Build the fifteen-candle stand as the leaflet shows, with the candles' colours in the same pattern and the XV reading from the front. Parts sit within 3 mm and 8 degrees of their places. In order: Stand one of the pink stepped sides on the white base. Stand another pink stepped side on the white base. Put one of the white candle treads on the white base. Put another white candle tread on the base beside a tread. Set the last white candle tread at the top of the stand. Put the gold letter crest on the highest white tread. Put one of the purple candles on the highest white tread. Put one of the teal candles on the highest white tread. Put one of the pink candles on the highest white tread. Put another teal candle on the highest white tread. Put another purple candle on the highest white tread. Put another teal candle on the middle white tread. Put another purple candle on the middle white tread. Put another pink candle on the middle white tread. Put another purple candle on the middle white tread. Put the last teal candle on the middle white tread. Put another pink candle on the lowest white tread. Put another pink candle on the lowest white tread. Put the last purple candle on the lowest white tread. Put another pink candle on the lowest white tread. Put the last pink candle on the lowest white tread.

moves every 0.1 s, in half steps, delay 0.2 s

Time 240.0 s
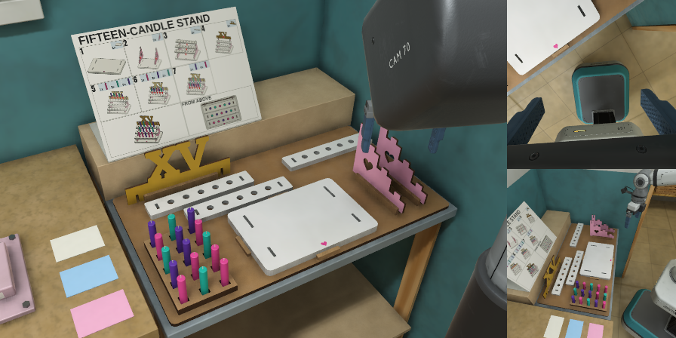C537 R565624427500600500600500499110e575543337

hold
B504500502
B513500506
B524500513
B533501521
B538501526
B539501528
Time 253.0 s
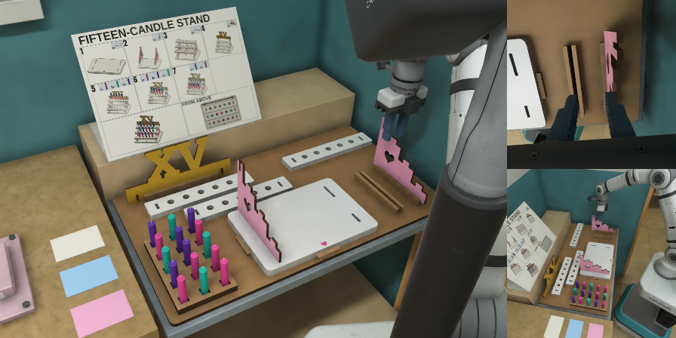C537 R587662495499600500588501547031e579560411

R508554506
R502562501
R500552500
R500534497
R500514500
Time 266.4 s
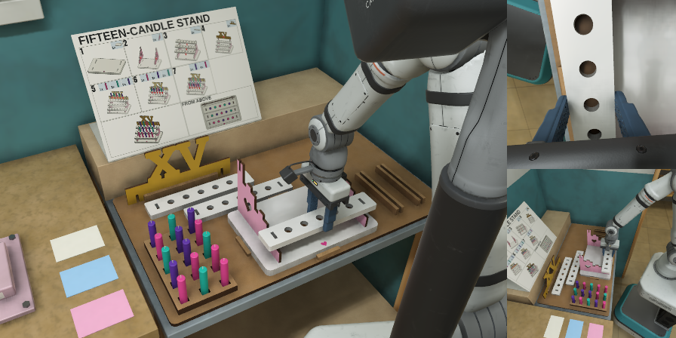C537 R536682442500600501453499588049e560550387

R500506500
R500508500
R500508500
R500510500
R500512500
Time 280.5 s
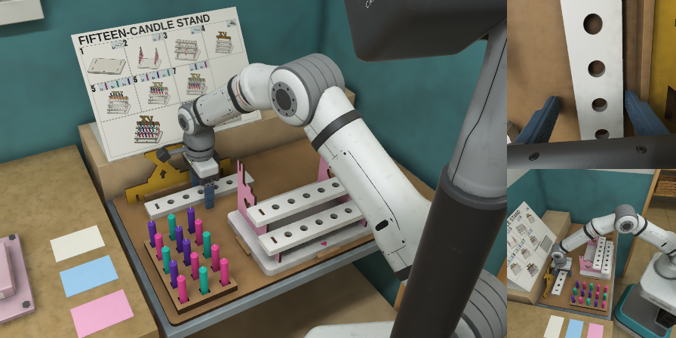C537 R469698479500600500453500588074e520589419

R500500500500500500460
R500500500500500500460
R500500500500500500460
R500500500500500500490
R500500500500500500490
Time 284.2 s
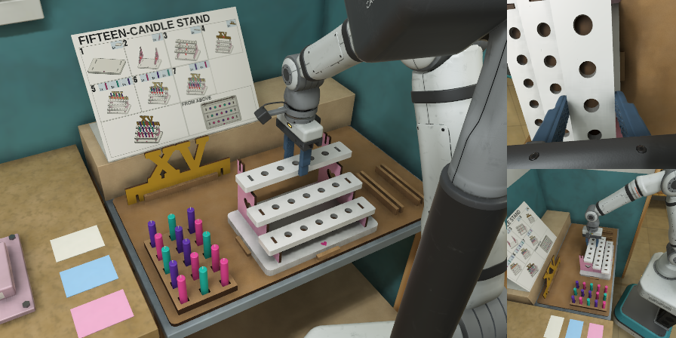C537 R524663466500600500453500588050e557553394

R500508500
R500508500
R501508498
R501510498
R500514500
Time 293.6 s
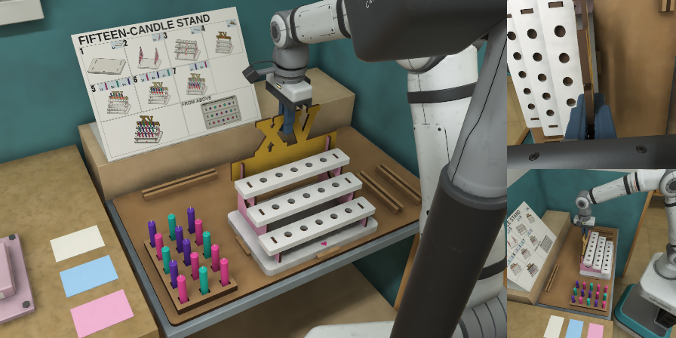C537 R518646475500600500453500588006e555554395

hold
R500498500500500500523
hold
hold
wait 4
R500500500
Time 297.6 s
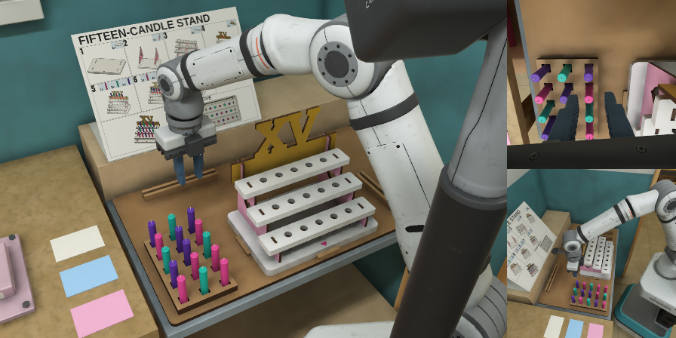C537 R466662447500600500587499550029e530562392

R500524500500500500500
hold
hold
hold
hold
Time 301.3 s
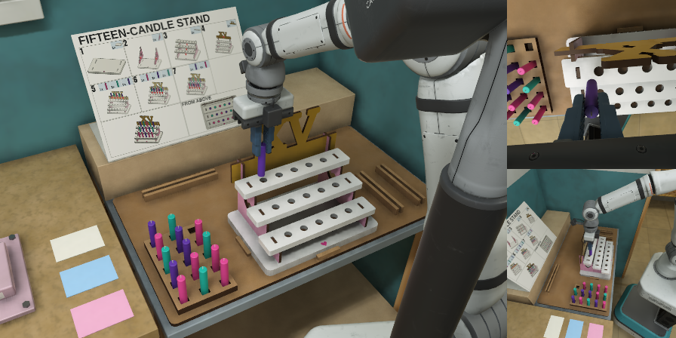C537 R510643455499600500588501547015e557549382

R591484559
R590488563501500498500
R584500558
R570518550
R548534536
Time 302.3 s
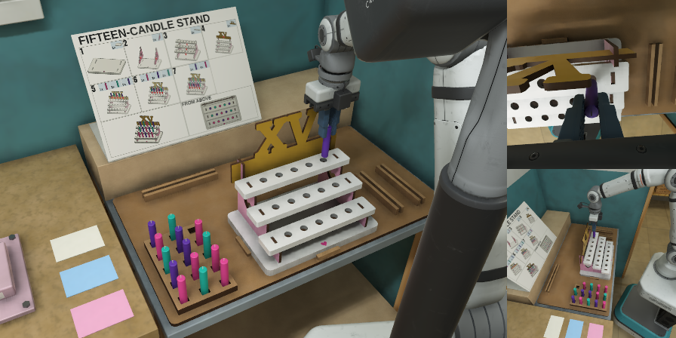C537 R541648476500600500588500548015e564551393

hold
R499500502
R499502502
R499506502
R499510502
R500510500
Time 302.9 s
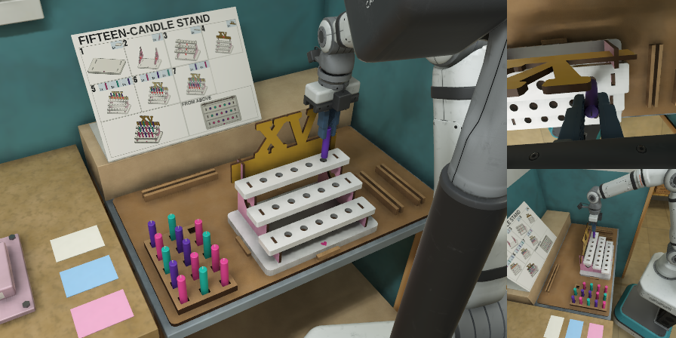C537 R541649476500600500588500547015e564551393

R500508500
R500508500
R500510500
R500512500
R500512500
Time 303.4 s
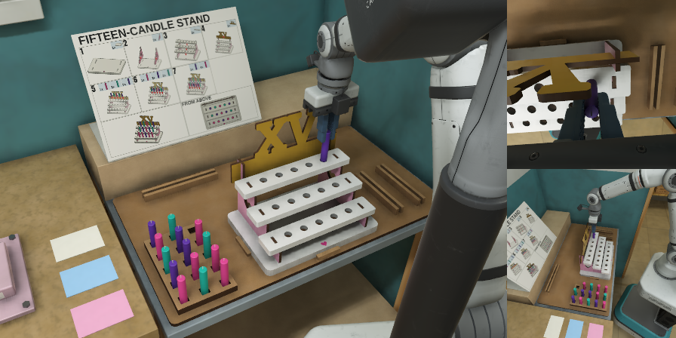C537 R541652476500600500588500547015e564552394

hold
hold
R501500498
hold
R500500500500500500515
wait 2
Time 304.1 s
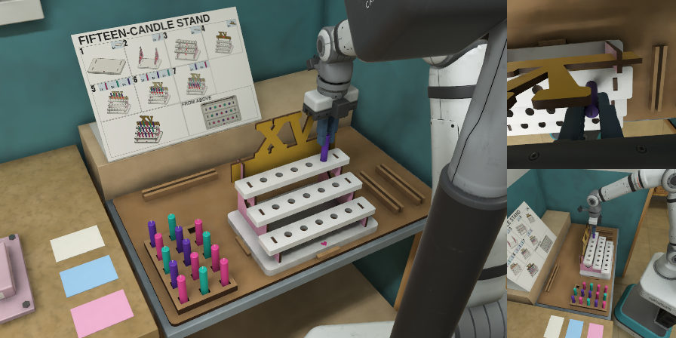C537 R541654476500600500588500547015e564552395

hold
hold
hold
R500496500
R500476500
R498458496
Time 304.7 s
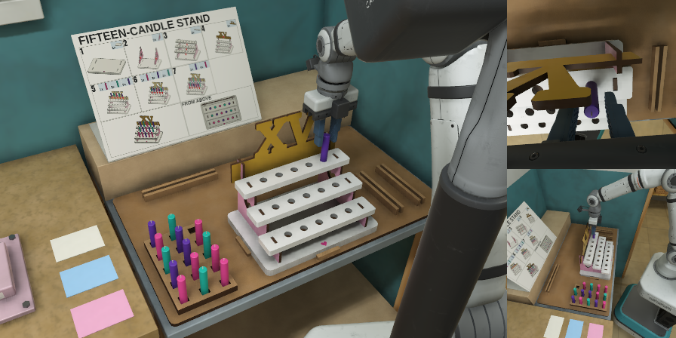C537 R541654476500600500588500548030e563552395

R488454490
R474462481
R452482466
R431502452
R419516444
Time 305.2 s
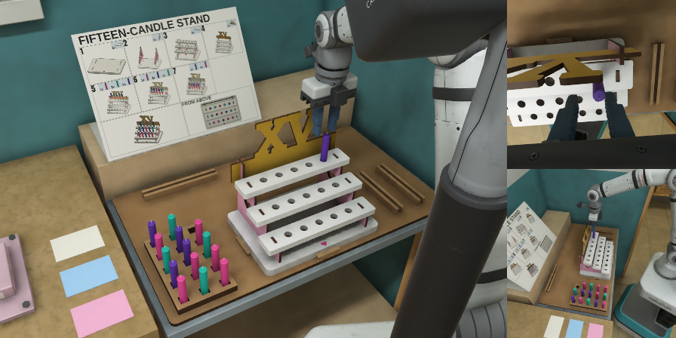C537 R538645474500600501588500547030e564550391

R415524443
R413528442
R412530444
R410530450
R407530455
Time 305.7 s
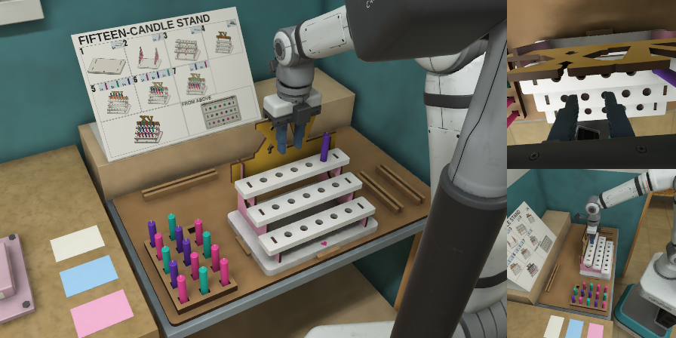C537 R517649460500600501588499547030e558549385

R402528462
R400528468
R399528475
R398530479
R399530482
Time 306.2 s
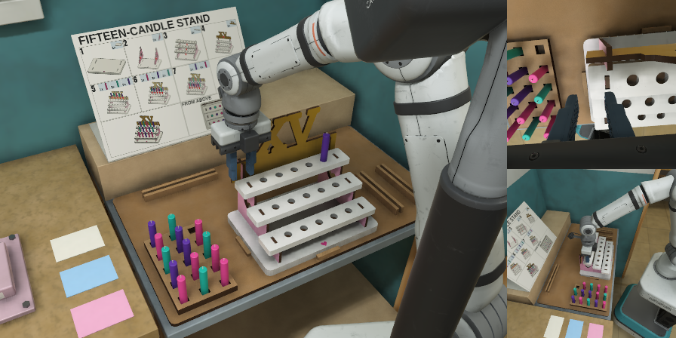C537 R491657448500600501588499547030e546553386

R400534483
R407544484
R418558487
R444570493
R470574496
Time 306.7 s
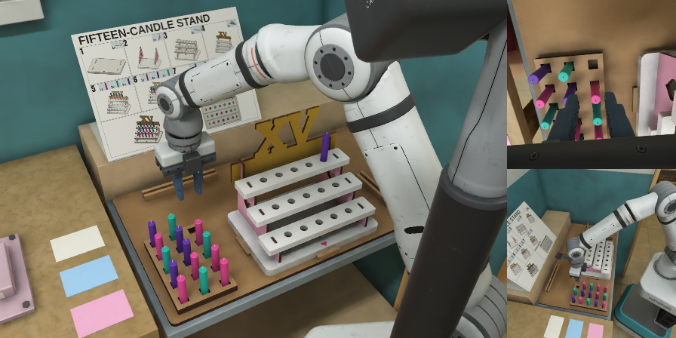C537 R464666442500600501588499547030e529562391

R488562498
R497544500
R500522503
R502508501
hold
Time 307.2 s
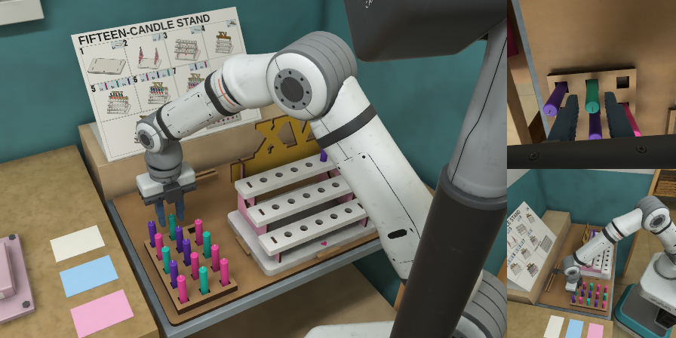C537 R456683441500600500588500548030e518571395

hold
R500498500500500500471
hold
hold
hold
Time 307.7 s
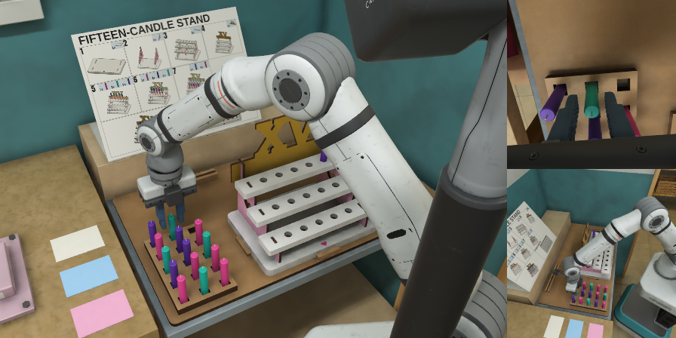C537 R456684441500600501588500548027e518571396

hold
hold
R500496500
R500476500
R501452498
R503424500
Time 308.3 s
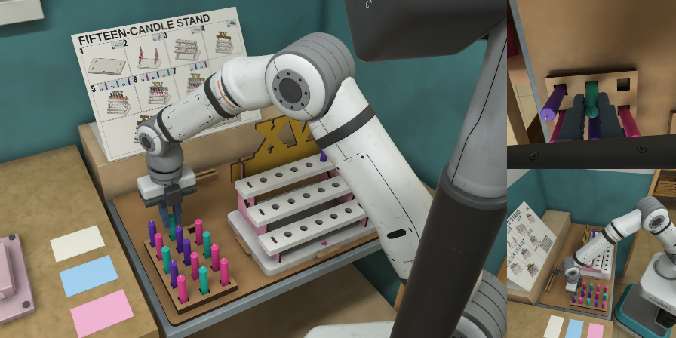C537 R456684441500600501588500548015e518571396

R504406501
R517400501
R536404503
R561420508
R582440510
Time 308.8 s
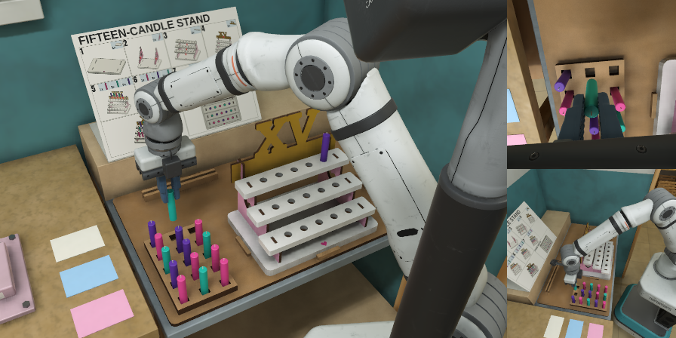C537 R458661441500600501588500548015e529561389

R595462513
R601476515
R603484519
R605484523
R603484532
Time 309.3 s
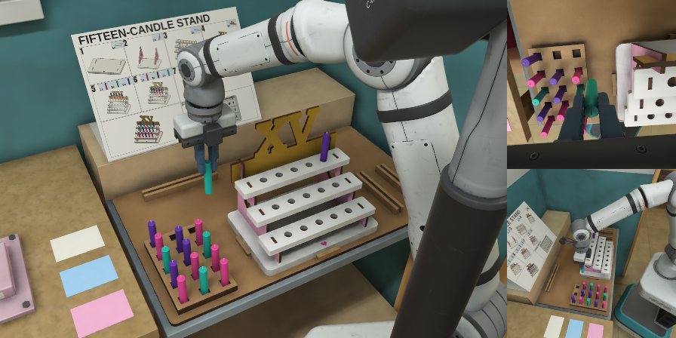C537 R479649445499600501588500547015e543553385

R599486540
R595486549
R592484555
R590486558
R587490561
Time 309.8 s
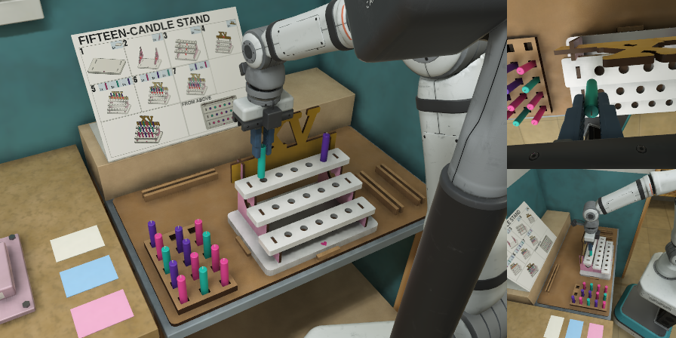C537 R509644456499600500588501547015e557549383

R579500559
R568512550
R545526534
R523534516
R508524506
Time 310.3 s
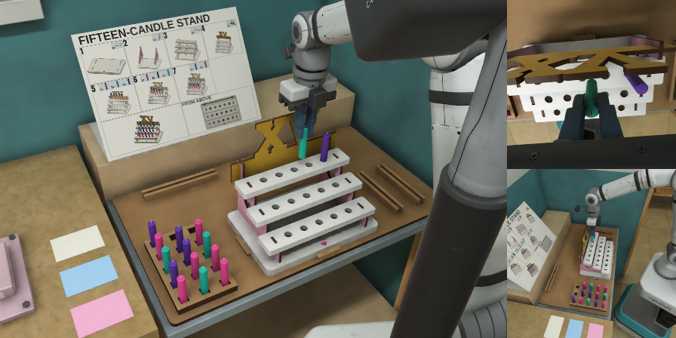C537 R529644469499600500588501547015e561550388

hold
hold
hold
R500506497
R501512498
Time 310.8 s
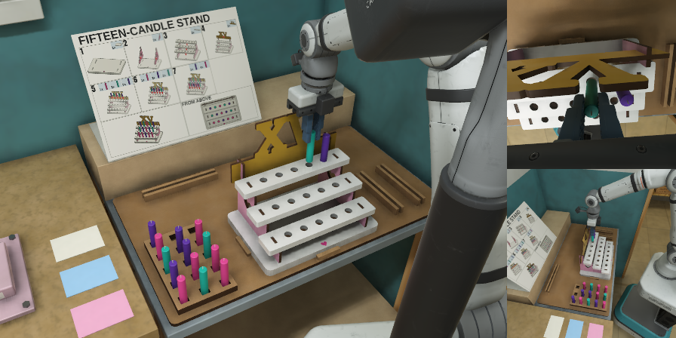C537 R532649472500600500588500547015e561551391

R501512498
R501510498
R500508500
R500510500
R500512500
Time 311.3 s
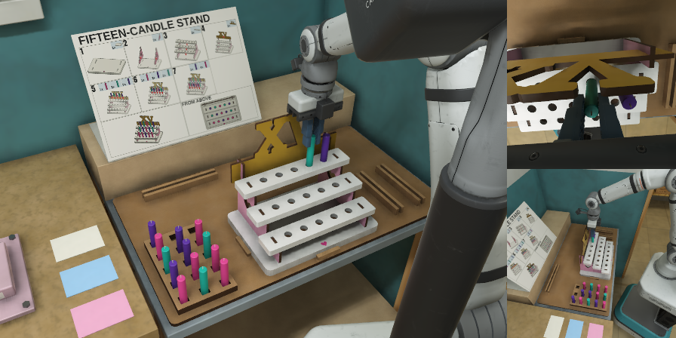C537 R532651471500600500588500547015e561551392

R500510500
R500506500
hold
hold
R500502500500500500515
hold
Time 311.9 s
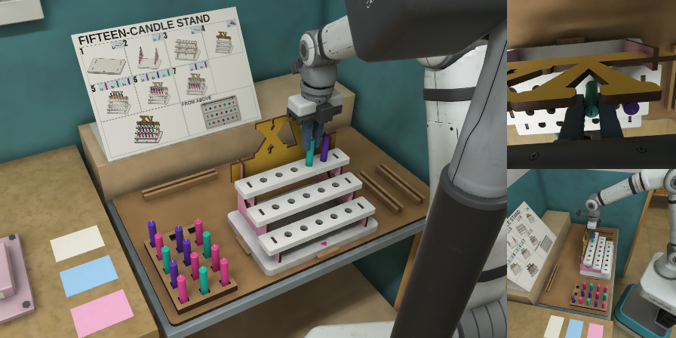C537 R532654471500600500588500547015e561552393

hold
hold
hold
hold
R500486500
R500464500
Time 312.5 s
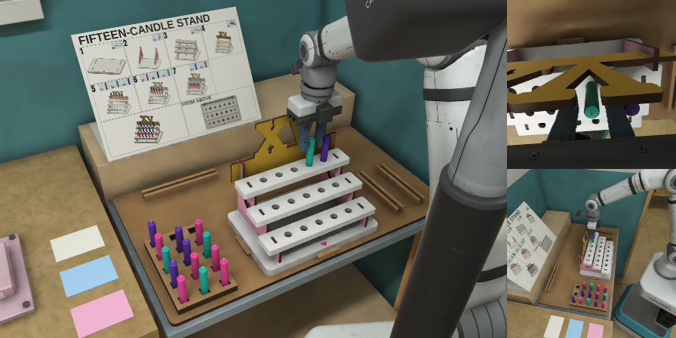C537 R532654472500600500588500547030e561552393

R492454494
R480458486
R458474476
R432494463
R416512455
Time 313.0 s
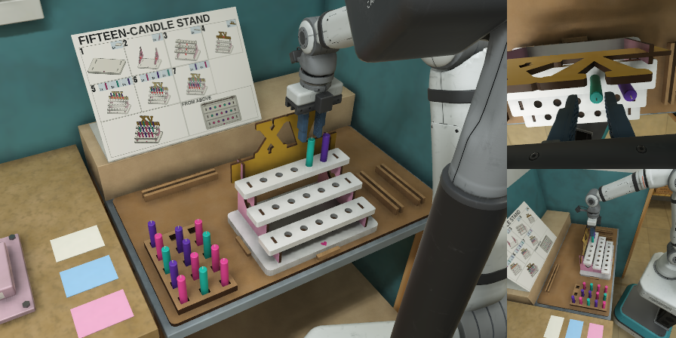C537 R530646470500600501588500548030e561550389

R410524450
R408530448
R405532449
R405532449
R408532448
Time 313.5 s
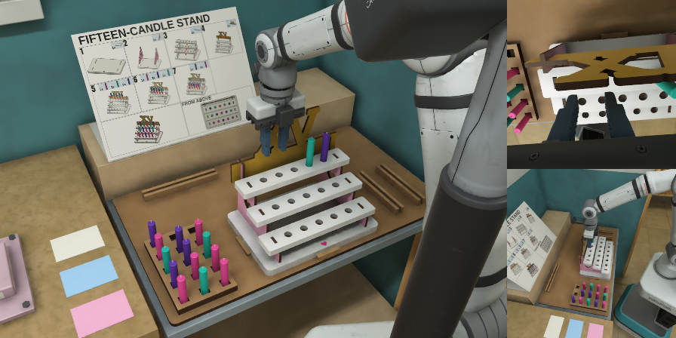C537 R508649458500600501588499547030e554550386

R410534450
R410538450
R416550455
R426568461
R446582471
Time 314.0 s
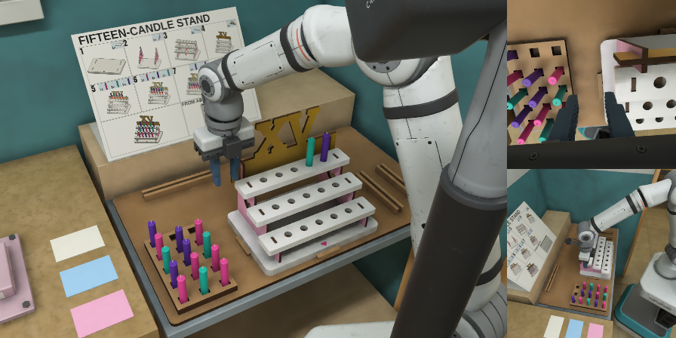C537 R483658444500600501588499547030e542554386

R469588485
R488580496
R498562499
R500536500
R500514500
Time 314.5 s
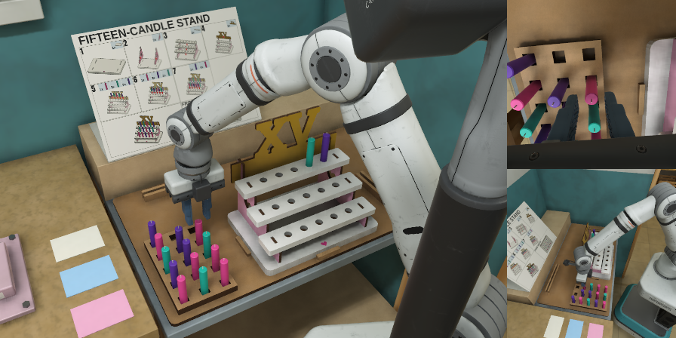C537 R471679437500600501588500547030e528562391

hold
hold
hold
R500498500500500500471
hold
hold
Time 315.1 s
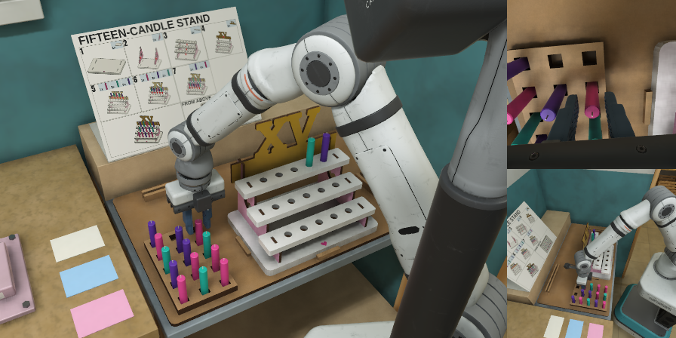C537 R471684437500600501588500548030e527564393

hold
hold
hold
R501488498
R501466498
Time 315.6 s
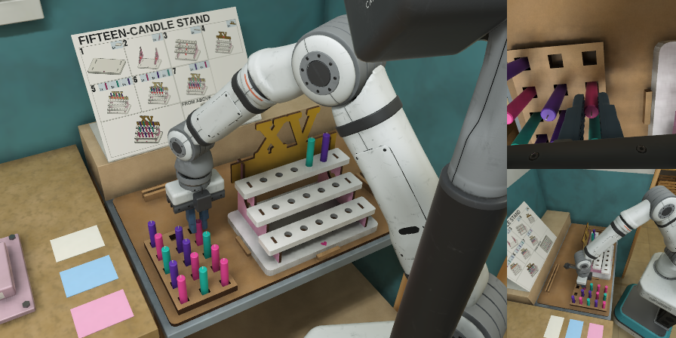C537 R471684437500600501588500548015e527564393

R501438498
R502414501
R509400505
R522398510
R542410521
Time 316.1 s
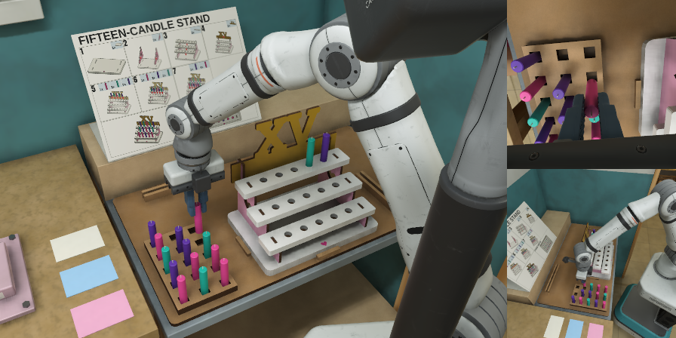C537 R471669437500600501588500548015e532559389

R563428533
R577446545
R588464551
R592476552
R593480550
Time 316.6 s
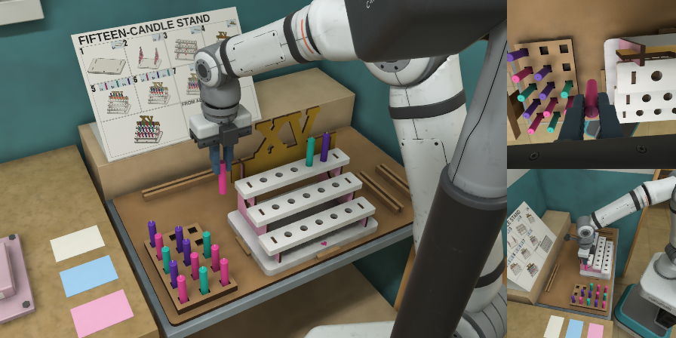C537 R486649446499600500588500548015e545552384

R593480550
R594482553
R589490552
R581502546
R562516535
